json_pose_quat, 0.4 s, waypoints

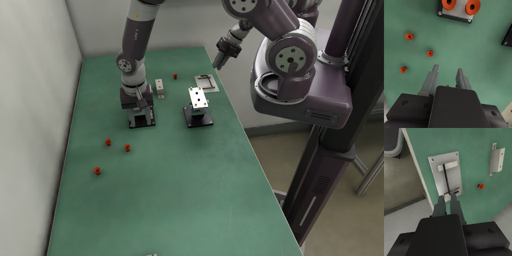R 344 -278 898, 43 24 -87, 75 44 49, 14. L 465 218 947, 0 0 -100, -86 -51 0, 40. Base. Camera 74 808 1554, 25 -69 -68, -94 -34 -1
{"right": {"position": [0.344, -0.278, 0.898], "rotation": [0.130, 0.483, 0.838, 0.221], "gripper": 0.014}, "left": {"position": [0.465, 0.218, 0.947], "rotation": [0.001, -0.868, 0.497, -0.002], "gripper": 0.040}, "base": [0.000, 0.000, 0.000]}

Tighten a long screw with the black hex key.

{"right": {"position": [0.347, -0.275, 0.896], "rotation": [0.128, 0.482, 0.837, 0.223]}}
